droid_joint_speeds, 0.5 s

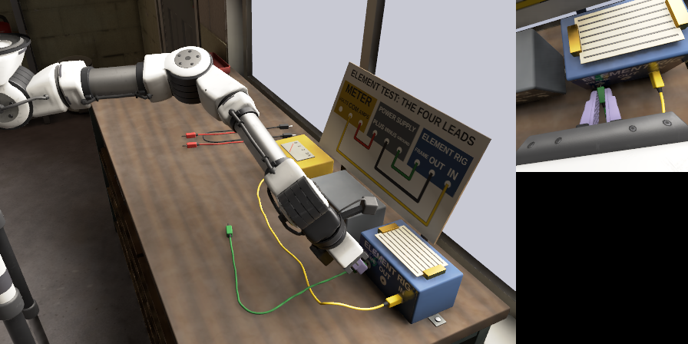R joints 21 97 112 73 -67 -71 84, 718 -520 44, 57 -7 -82, -12 -99 0, 12. Torso joints 646. Base. Camera 221 -979 671, 43 72 -54, 85 -52 0

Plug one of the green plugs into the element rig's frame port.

[0.01, -0.02, -0.01, -0.07, 0.00, 0.02, 0.05, 1.00, 0.000, 0.000, 0.000, 0.000]
